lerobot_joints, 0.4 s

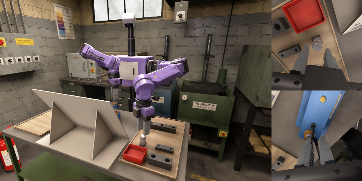R joints 118 0 71 83 94 92 83, 443 90 150, 0 0 -100, -59 -81 0, 18. L joints 105 46 67 68 -45 -99 19, 609 356 89, 0 0 -100, -50 -87 0, 37. Torso joints 780. Base. Camera 1122 577 453, -85 -43 -30, -45 89 -1
{"right_j1.pos": 118.2, "right_j2.pos": 0.3, "right_j3.pos": 71.1, "right_j4.pos": 83.1, "right_j5.pos": 93.8, "right_j6.pos": 92.2, "right_j7.pos": 83.0, "right_grip.pos": 19, "left_j1.pos": 104.9, "left_j2.pos": 46.4, "left_j3.pos": 66.6, "left_j4.pos": 68.5, "left_j5.pos": -45.3, "left_j6.pos": -99.1, "left_j7.pos": 19.4, "left_grip.pos": 39, "t1.pos": 779.6, "forward.pos": 0.0, "left.pos": 0.0, "turn_left.pos": 0.0}

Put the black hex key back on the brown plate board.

{"right_j1.pos": 118.1, "right_j2.pos": 0.4, "right_j3.pos": 71.0, "right_j4.pos": 83.2, "right_j5.pos": 93.7, "right_j6.pos": 92.0, "right_j7.pos": 83.1, "right_grip.pos": 16, "left_j1.pos": 104.9, "left_j2.pos": 46.4, "left_j3.pos": 66.6, "left_j4.pos": 68.5, "left_j5.pos": -45.3, "left_j6.pos": -99.1, "left_j7.pos": 19.4, "left_grip.pos": 39, "t1.pos": 779.6, "forward.pos": 0.0, "left.pos": 0.0, "turn_left.pos": 0.0}
